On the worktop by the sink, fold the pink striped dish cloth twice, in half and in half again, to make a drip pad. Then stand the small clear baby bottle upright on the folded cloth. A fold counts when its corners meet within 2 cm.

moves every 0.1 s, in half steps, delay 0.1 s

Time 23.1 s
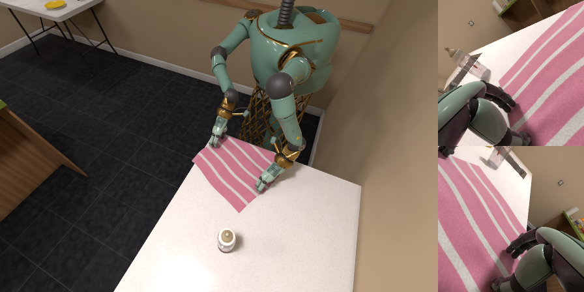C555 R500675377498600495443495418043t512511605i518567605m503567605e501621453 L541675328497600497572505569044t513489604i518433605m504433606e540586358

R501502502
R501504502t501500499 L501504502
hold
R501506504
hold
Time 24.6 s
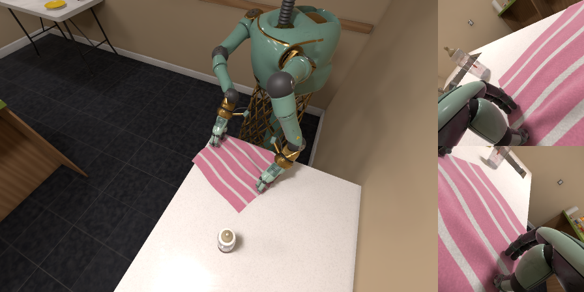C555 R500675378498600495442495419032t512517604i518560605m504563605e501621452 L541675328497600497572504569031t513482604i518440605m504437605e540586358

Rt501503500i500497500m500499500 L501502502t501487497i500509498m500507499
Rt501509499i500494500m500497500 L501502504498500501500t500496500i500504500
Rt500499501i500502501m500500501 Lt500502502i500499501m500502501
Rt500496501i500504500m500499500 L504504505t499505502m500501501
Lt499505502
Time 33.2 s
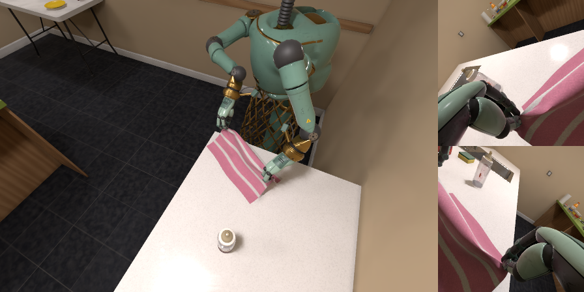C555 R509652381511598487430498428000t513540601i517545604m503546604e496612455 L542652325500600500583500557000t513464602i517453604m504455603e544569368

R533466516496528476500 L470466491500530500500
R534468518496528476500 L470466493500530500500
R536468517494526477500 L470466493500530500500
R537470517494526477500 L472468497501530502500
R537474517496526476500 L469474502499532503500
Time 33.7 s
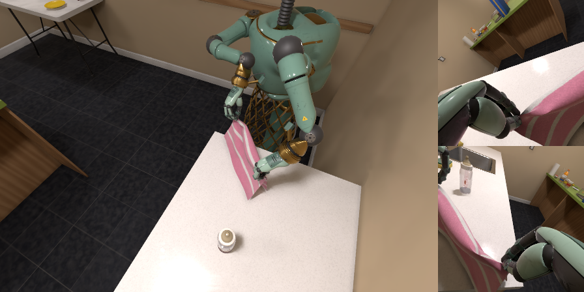C555 R518642384528593476415512448000t513540601i517545604m503546604e497610454 L533642322501600501595498531000t513464602i517453604m504455603e543568369

R535484515498526475500e508492491 L465482510498532501500
R532492514500526475500e504486494 L460490520500532500500
R530496515502526474500e504488494 L457494528501534502500
R530498515504524473500e504488494 L455496528501534502500
R530500515504524473500e504488494 L457498529500534500500
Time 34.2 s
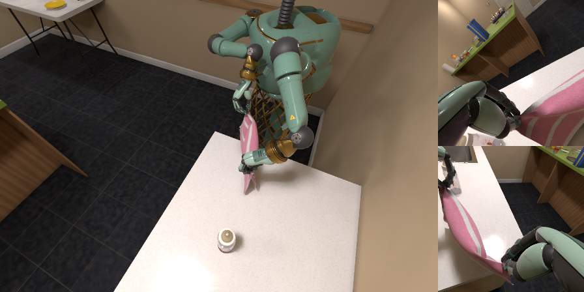C555 R527638387542584466410532470000t512541601i517545604m503546604e498608452 L523638324501600500600499500000t513464602i517453604m504455603e541569369

R530500515502526476500e504486494 L458498531501534502500
R530498515502526476500e501488497 L459498529501532502500
R530498515502524476500e503500497 L461496528500530500500
R525500512502518480500e504498494 L468496524500526500500
R518500511501514485500e502490499 L477498519499518503500
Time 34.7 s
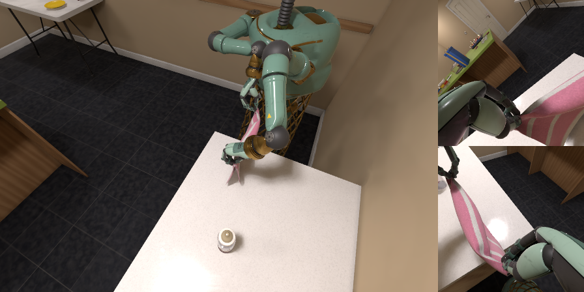C555 R536637390552573456417555494000t512541601i517545604m503546604e499605451 L509637332502600500594499467000t513464602i517453604m504455603e536572371

R511500507e500490500 L489500512499510503500
hold
hold
hold
hold
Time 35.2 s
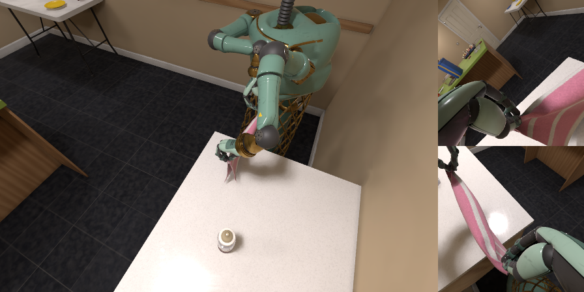C555 R538637390553571454419559498000t512541601i517545604m503546604e499603451 L507637333501600500592499461000t513464602i517453604m504455603e536572371

hold
hold
hold
hold
hold
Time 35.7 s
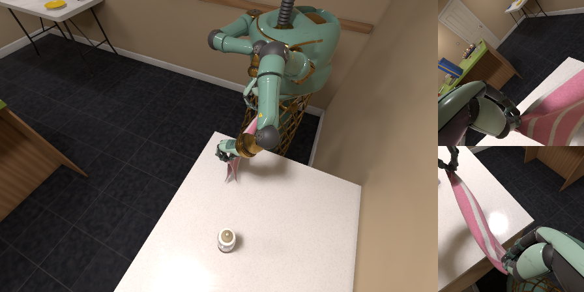C555 R538637390553571454419559498000t512541601i517545604m503546604e499603451 L507637333501600500592499461000t513464602i517453604m504455603e536572371

hold
hold
hold
hold
R486512515506500506500 L486512513
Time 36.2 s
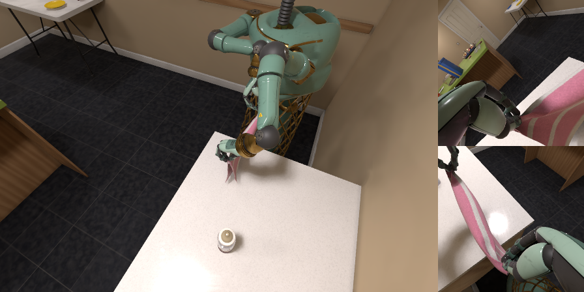C555 R538637390553571454419559498000t512541601i517545604m503546604e499603451 L507637333501600500592499461000t513464602i517453604m504455603e536572371

R470526525511500513500 L468524524501500502500
R459536527514500516500 L458536531
R457544528517500519500 L454542533
R457546529518500521500 L453546531
R458546527518500521500 L457548529
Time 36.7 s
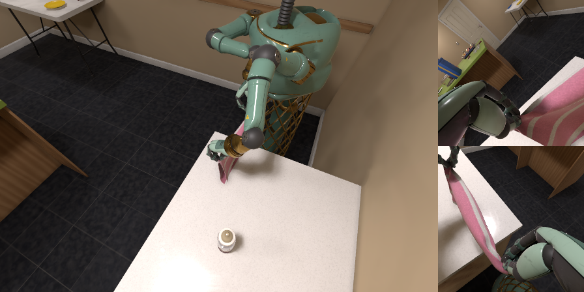C555 R529645395545581462413549503000t512541601i517545604m503546604e496604454 L498645338500600500592500461000t513464602i517453604m504455603e531576373

R460548526518502521500 L459550529
R462550526518502521500 L461550528
R464552525519500523500 L462552526
R467554522519500525500 L462554526
R467556522517500526500 L464554525
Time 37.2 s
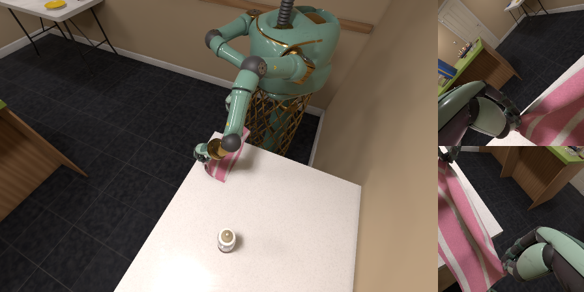C555 R517659402526594477405529510000t512541601i517545604m503546604e496605454 L486659345500600501592500461000t513464602i517453604m504455603e524585375

R469552521517500524500 L468552524
R477544519513500519500 L474544522
R482534515510500516500 L481532517
R491518510 L491516511
hold
